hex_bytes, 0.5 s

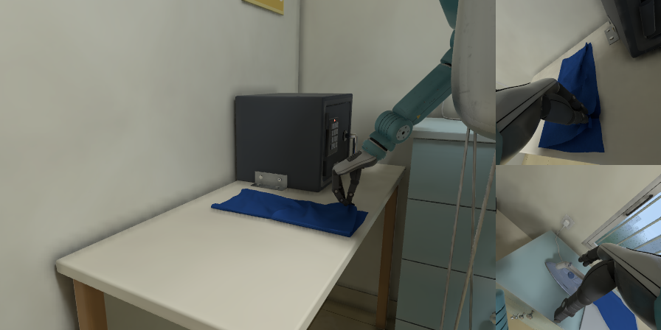R 677 -184 947, 0 100 0, 51 0 86, 96, tips 15 -12 123, 21 106 124, 4 106 125. L 259 305 902, 1 100 0, 100 -1 -5, 0, tips 15 -40 126, 22 -51 126, 4 -49 126. Camera 1091, 0 23 97, 100 1 0

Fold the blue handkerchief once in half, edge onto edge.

8008008008008008000008008008008008008008008008007B08D984F6977FE802FF3800800800800800800800800800
